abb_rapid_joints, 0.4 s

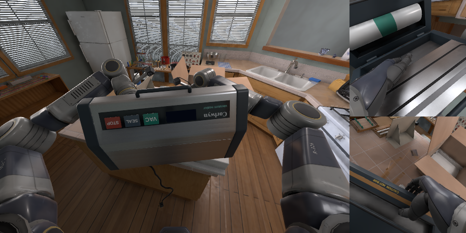R joints 21 94 -84 63 90 -73 43, 610 -36 1259, -33 23 -92, 94 12 -31, 54, tips 16 9 124, 23 77 126, 4 78 126, -13 78 122, -27 75 109. L joints 36 91 -70 80 151 -108 87, 340 64 1437, -89 -45 11, -2 27 96, 0, tips 64 -96 79, 24 -80 105, 5 -84 111, -14 -79 106, -43 -64 90. Torso joints 804. Base. Head 0 41. Camera 129 6 1673, 74 0 -67, 0 -100 0
T_ROB_R: MoveAbsJ [20.5,94.4,-84.0,63.0,89.8,-73.4,43.2], vmax, fine, tool0;
T_ROB_R: g_MoveTo 53.5;
T_ROB_R: Set_thumb [16.4,8.9,124.2];
T_ROB_R: Set_index [22.9,76.9,125.6];
T_ROB_R: Set_middle [3.9,77.9,125.6];
T_ROB_R: Set_ring [-12.6,77.8,121.9];
T_ROB_R: Set_little [-27.1,75.1,109.4];
T_ROB_L: MoveAbsJ [36.5,90.7,-69.6,80.3,150.9,-108.1,87.0], vmax, fine, tool0;
T_ROB_L: g_MoveTo 0.0;
T_ROB_L: Set_thumb [64.5,-95.6,79.2];
T_ROB_L: Set_index [23.6,-79.8,105.3];
T_ROB_L: Set_middle [4.9,-83.6,111.0];
T_ROB_L: Set_ring [-13.6,-78.7,105.6];
T_ROB_L: Set_little [-42.7,-63.7,90.1];
Set_torso [804.5];
Set_base [0.0,0.0,0.0];
Set_head [0.1,41.3];

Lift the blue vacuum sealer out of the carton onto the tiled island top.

T_ROB_R: MoveAbsJ [18.5,95.8,-83.1,59.0,91.5,-76.3,41.5], vmax, fine, tool0;
T_ROB_R: g_MoveTo 38.4;
T_ROB_R: Set_thumb [20.4,66.7,102.1];
T_ROB_R: Set_index [20.1,44.5,115.1];
T_ROB_R: Set_middle [4.0,60.3,120.0];
T_ROB_R: Set_ring [-12.2,69.9,120.6];
T_ROB_R: Set_little [-27.3,72.5,109.4];
T_ROB_L: MoveAbsJ [37.4,92.1,-69.6,81.0,152.5,-109.1,89.6], vmax, fine, tool0;
T_ROB_L: Set_thumb [64.6,-95.5,79.3];
T_ROB_L: Set_middle [4.9,-83.5,111.0];
T_ROB_L: Set_ring [-14.4,-81.6,107.7];
T_ROB_L: Set_little [-38.5,-51.6,85.0];
Set_torso [806.2];
Set_base [5.1,22.0,-0.6];
Set_head [0.0,41.3];
